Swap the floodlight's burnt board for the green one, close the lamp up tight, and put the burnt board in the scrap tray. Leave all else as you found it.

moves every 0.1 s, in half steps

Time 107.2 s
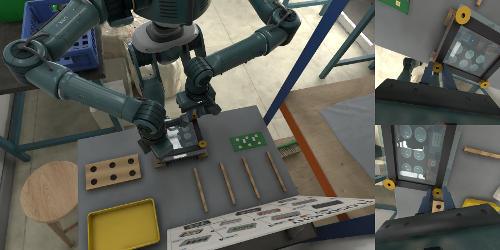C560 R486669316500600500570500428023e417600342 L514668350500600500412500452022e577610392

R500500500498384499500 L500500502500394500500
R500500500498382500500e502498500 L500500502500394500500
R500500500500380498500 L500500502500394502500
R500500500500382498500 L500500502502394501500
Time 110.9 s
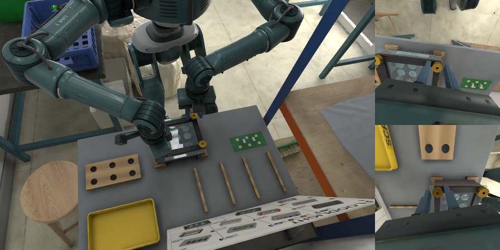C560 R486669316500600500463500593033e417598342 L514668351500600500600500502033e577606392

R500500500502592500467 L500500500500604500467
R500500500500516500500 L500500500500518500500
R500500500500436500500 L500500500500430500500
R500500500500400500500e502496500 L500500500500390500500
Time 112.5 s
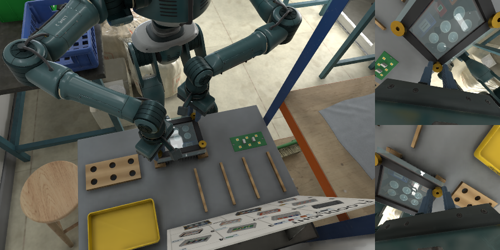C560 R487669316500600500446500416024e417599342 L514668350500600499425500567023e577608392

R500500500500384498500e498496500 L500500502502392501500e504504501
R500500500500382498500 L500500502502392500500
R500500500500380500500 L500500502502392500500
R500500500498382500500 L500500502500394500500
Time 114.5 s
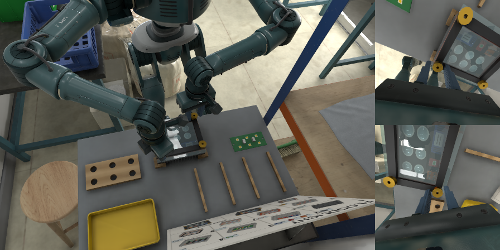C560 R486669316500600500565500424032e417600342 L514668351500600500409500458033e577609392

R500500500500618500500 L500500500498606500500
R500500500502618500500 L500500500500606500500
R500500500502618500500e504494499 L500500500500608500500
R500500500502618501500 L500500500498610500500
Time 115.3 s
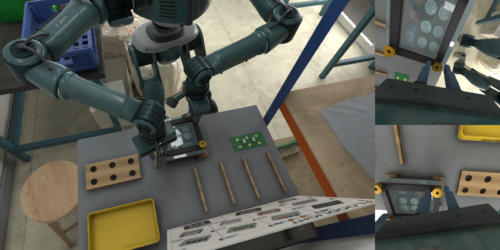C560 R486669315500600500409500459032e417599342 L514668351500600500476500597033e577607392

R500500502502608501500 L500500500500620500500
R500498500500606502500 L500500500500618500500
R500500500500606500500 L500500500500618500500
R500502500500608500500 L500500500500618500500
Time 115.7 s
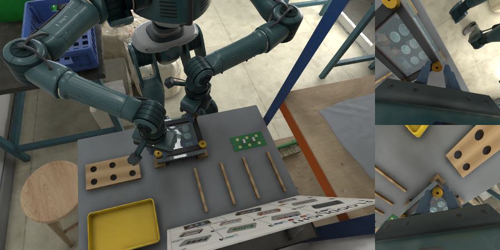C560 R486669316500600500407500537032e417599342 L514668351500600500561500579033e577607392

R500500500502608501500e502494500 L500500500500620500500
R500500500502606501500 L500500498498620500500
R500500500500606500500 L500500498498618500500
R500500500500606500500 L500500500500616500500
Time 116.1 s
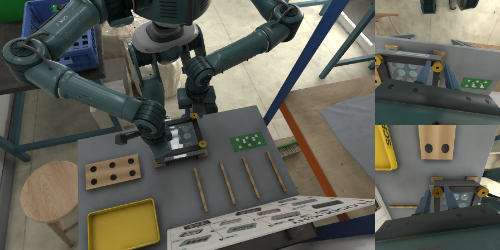C560 R486669316500600500464500593032e417599342 L514668350499600499600501500033e577606392

R500500500500592500467 L500500500500600500467
R500500500500518500500 L500500500500520500500
R500500500500436500500e502496500 L500500500500430500500
R500500500500400500500 L500500500502390500500
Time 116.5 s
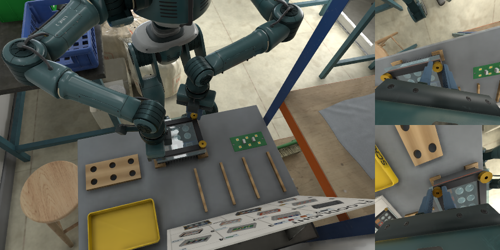C560 R486669316500600500477500597022e417599342 L514668350499600500599501485024e577606392

R500500500500400500500 L500500500502390500500
R500500500500438500500 L500500500500432500500
R500500500500478500500 L500500500500476500500
hold
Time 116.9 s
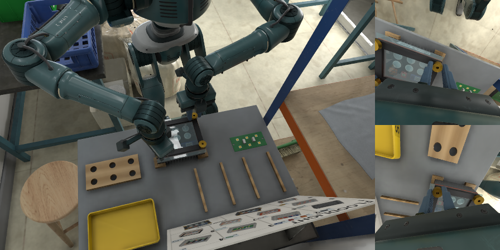C560 R486669316500600500435500576022e417599342 L514668350500600500593500536024e577606392

hold
R500500500500456500500 L500500500500450500500
R500500500500410500500e502494500 L500500500500400500500
R500500500498394499500 L500500502500382500500
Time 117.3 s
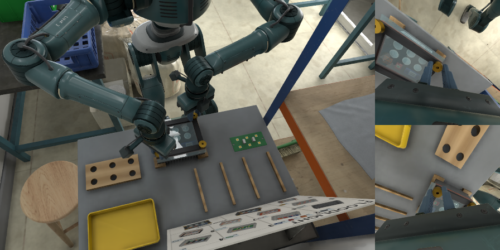C560 R486669316500600500414500550022e418599342 L514668350500600500573501568024e577606392

R500500500498394499500 L500500502500384500500
R500500500500392498500 L500500502502382501500
R500500500500392498500 L500500502502380501500
R500500500498396499500 L500500502502382500500
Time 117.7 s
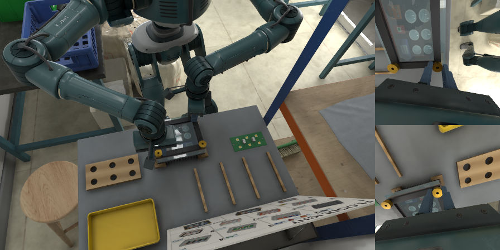C560 R486669316500600500404500472022e417599342 L514668350499600500493500600024e577607392

R500500500500394498500e500498500 L500500502502382500500
R500500500500390498500 L500500502502384500500
R500500500500388498500 L500500502502386501500
R500500500500386498500 L500500502502390501500
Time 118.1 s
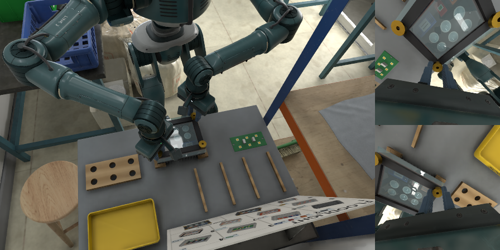C560 R486669316500600500456500410022e417599342 L514668350500600499419500558024e577607392

R500500500500384498500e498496500 L500500502502394501500e500512500
R500500500500380498500 L500500502502392501500
R500500500500382498500 L500500502502392501500
R500500500500382498500 L500500502500392500500
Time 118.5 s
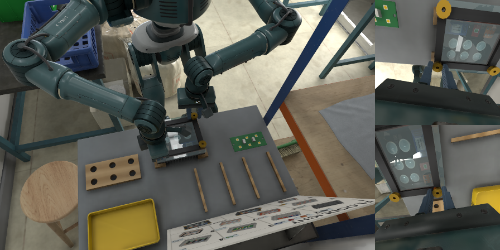C560 R486669316500600500541500409022e417599342 L514668350500600500402500481024e577609392

R500500500498382499500 L500500502500394500500
R500500500498382499500e500498500 L500500502502394501500
R500500500500382498500 L500500502502394501500
R500500500500382498500 L500500502500392502500
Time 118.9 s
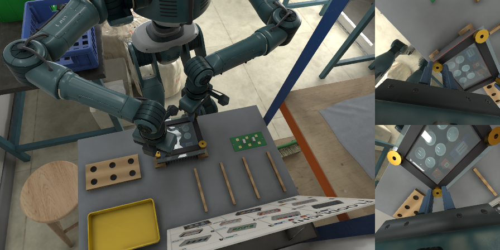C560 R486669316500600500593500464022e417600342 L514668350500600500438500422024e577610392

R500500500498380499500 L500500502500392500500
R500500500498382499500e498496500 L500500502500394500500e500506500
R500500500500400498515 L500500502500410500514
R500500500500480500511 L500500502500482500509
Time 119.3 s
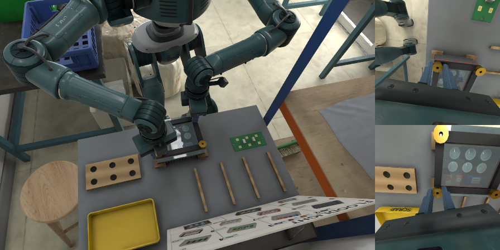C560 R486669316500600500582500557023e417600342 L514668351500600500520500402029e577611392

R500500500500570500500 L500500500500564500500
R500500500500610500500 L500500500500600500500
R500500500500618500500e500498500 L500500498500606500500
R500500500500620500500 L500500498500608500500
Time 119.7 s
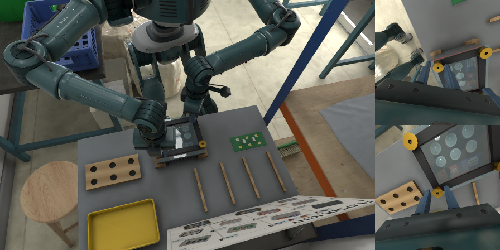C560 R486669316500600500600500492033e417600342 L514668351500600500459500409033e577610392

R500500500500618500500 L500500500500606500500
R500500500502618500500e502498500 L500500500498608500500
R500498500502618500500 L500500500498608500500
R500498500500620500500 L500500500500608500500
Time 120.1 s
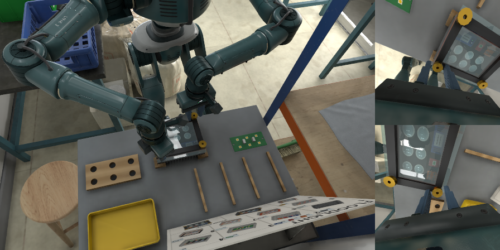C560 R486669316500600500556500417033e417599342 L514668351499600500406499467033e577609392

R500502500500618502500e502498500 L500500500500606500500
R500502500500620502500 L500500500500608500500
R500500500500618500500 L500500500498606500500
R500498500500616500500 L500498500498608500500
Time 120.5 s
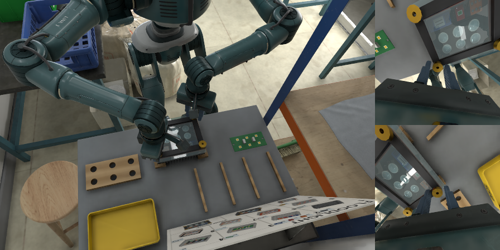C560 R486669316500600500470500405033e417600342 L514668351499600500411499546033e577608392

R500500500502612500500e502496500 L500498500500612498500
R500500500502608500500 L500500500500614498500
R500500500500608500500 L500502500500616500500
R500500500500606502500 L500500500500618500500
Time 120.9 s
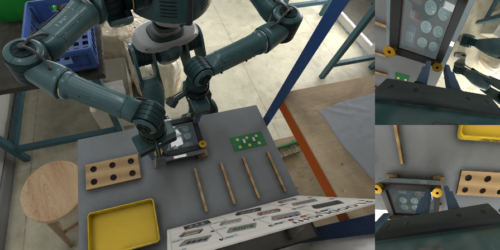C560 R486669316500600500409500459033e417599342 L514668351500600500477500597033e577607392

R500500500502606501500e502494500 L500500500500618500500
R500500500500606500500 L500500500500618500500
R500500500500606500500 L500500500500618500500
R500500502502606500500 L500500500500618500500
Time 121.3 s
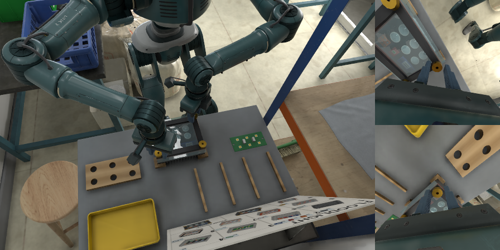C560 R486669316500600500407500538033e417599342 L514668351500600500562500578033e577606392

R500500500502606501500 L500500500500616500500
R500500500500606502500e502494500 L500500500498616500500
R500500500500608502500 L500500500498620500500
R500500500500608500500 L500500500500620500500
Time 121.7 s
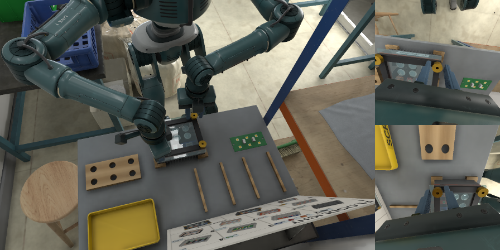C560 R486669316500600500463500593033e417598342 L514668351499600499600501501033e577606392

R500500500500592500467 L500500500500602500467
R500500500500518500500 L500500500500520500500
R500500500500440500500 L500500500500432500500
R500500500500406500500e502496500 L500500500502390500500
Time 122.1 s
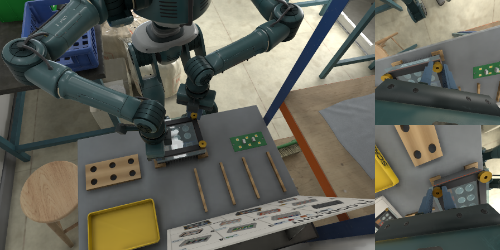C560 R486669316500600500479500598023e417599342 L514668351499600499599501484023e577606392

R500500500500398500500 L500500500502382500500
R500500500500396500500 L500500500500382500500
R500500502500398498500 L500500500500384500500
R500500502500400498500 L502500500502384500500
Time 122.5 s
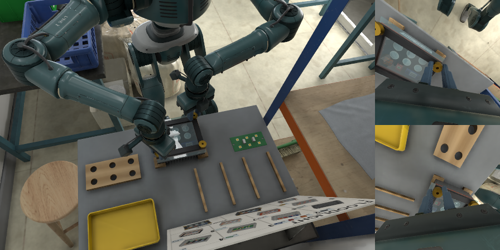C560 R486669315500600500417500556023e417599342 L514668351500600500575500566022e577606392

R500500502500398500500e502494500 L502500500500382500500
R500500500500398500500 L502500500500382500500
R500500500498398499500 L502500500500384502500
R500500500498398499500 L502500501500382502500
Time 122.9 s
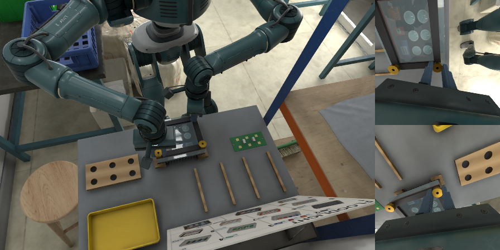C560 R486669316500600500402500481022e417599342 L514668350500600499496501600022e577607392

R500500500500400500500 L502500501502384500500
R500500500500396500500 L502500501502388500500
R500500500500392498500e500498500 L502500501502392500500
R500500500500390498500 L500500502502396500500e500512502
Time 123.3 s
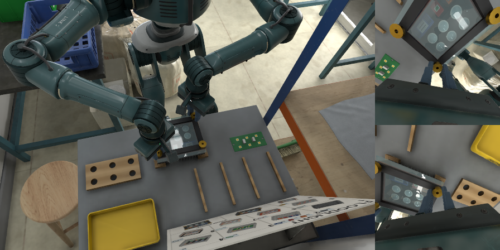C560 R486669316500600500436500423022e417599342 L514668350500600499429500571022e577607392

R500500500498384499500 L500500502500396502500
R500500500500382498500 L500500502500396502500
R500500500500384500500 L500500502502398501500
R500500500498382500500e502498500 L500500502502398501500
